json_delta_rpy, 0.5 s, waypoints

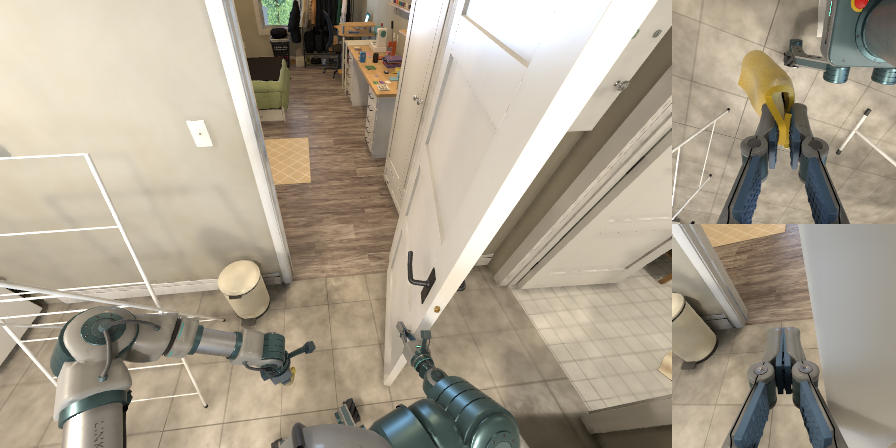R 306 -408 757, 93 -16 -34, -23 -95 -19, 0. L 308 23 833, -4 -1 -100, -100 0 4, 7. Base. Head -25 46. Camera 72 -36 1691, 63 -29 -72, -42 -91 0

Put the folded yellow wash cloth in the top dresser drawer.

{"right": {"position": {"x": -50.2, "y": -72.0, "z": -0.1}, "rotation": {"roll": -0.1, "pitch": -0.2, "yaw": -0.2}}, "left": {"position": {"x": 0.1, "y": -0.1, "z": 0.1}, "rotation": {"roll": 0.0, "pitch": 0.0, "yaw": -0.2}, "grip": 0.05}, "base": {"forward": 0.0, "left": -0.1, "turn_left": 0.0}}
